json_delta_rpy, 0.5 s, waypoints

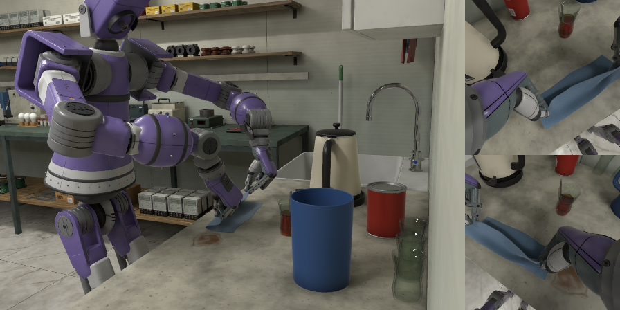R 395 -51 44, -50 29 -82, 87 17 -47, 0, tips 11 44 123, 18 51 125, 6 45 63, -10 43 55. L 397 163 47, -49 -20 -85, -87 10 48, 0, tips 15 -34 125, 17 -47 124, 6 -45 62, -10 -43 56. Camera 888 -1010 415, -42 89 -20, 91 42 -4

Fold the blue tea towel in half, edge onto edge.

{"right": {"position": {"x": 1.4, "y": -0.2, "z": -1.2}, "rotation": {"roll": -0.2, "pitch": 0.7, "yaw": -0.3}, "thumb": {"thumb_x": 6.6, "thumb_y": 19.3, "thumb_z": -8.1}, "index": {"index_x": 2.8, "index_y": -21.1, "index_z": -9.6}, "middle": {"middle_x": 0.0, "middle_y": -0.2, "middle_z": -0.3}, "ring": {"ring_x": 0.0, "ring_y": -0.8, "ring_z": 0.6}}, "left": {"position": {"x": 1.9, "y": -0.1, "z": -1.5}, "rotation": {"roll": 0.1, "pitch": 0.6, "yaw": 0.4}, "thumb": {"thumb_x": 2.8, "thumb_y": -25.9, "thumb_z": -10.1}, "index": {"index_x": 4.8, "index_y": 20.8, "index_z": -11.0}, "middle": {"middle_x": 0.0, "middle_y": 0.3, "middle_z": 0.6}, "ring": {"ring_x": 0.0, "ring_y": 0.7, "ring_z": 0.5}}}
